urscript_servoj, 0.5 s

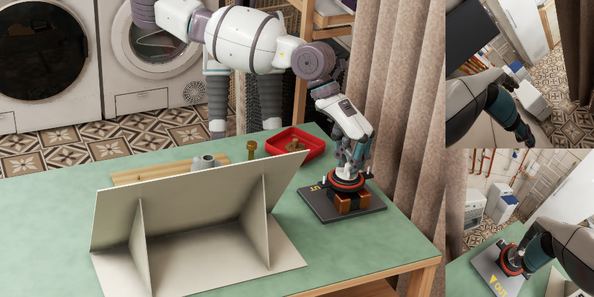R joints 95 17 -86 72 62 -52 26, 866 101 109, 1 -1 -100, 83 56 0, 0, tips 22 44 152, 24 74 154, 9 55 79. L joints 34 46 37 87 49 -95 -27, 572 775 199, 0 0 -100, -100 0 0, 119, tips 21 13 152, 30 -130 154, 6 -130 154. Torso joints 515. Camera 2231 -368 1035, -84 11 -53, 12 99 2
servoj([1.6501, 0.3025, -1.5016, 1.2609, 1.0735, -0.9061, 0.4621]) # right
rq_move(254) # right
set_thumb([0.022, 0.044, 0.152]) # right
set_index([0.024, 0.074, 0.154]) # right
set_middle([0.009, 0.055, 0.079]) # right
servoj([0.6012, 0.8044, 0.6425, 1.5160, 0.8531, -1.6586, -0.4736]) # left
rq_move(0) # left
set_thumb([0.021, 0.013, 0.152]) # left
set_index([0.030, -0.130, 0.154]) # left
set_middle([0.006, -0.130, 0.154]) # left
set_torso([0.515])

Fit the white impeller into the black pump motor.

servoj([1.6452, 0.3018, -1.5023, 1.2584, 1.0702, -0.9021, 0.4620]) # right
rq_move(255) # right
set_thumb([0.025, 0.062, 0.146]) # right
set_index([0.027, 0.056, 0.148]) # right
servoj([0.6019, 0.8046, 0.6417, 1.5150, 0.8529, -1.6581, -0.4737]) # left
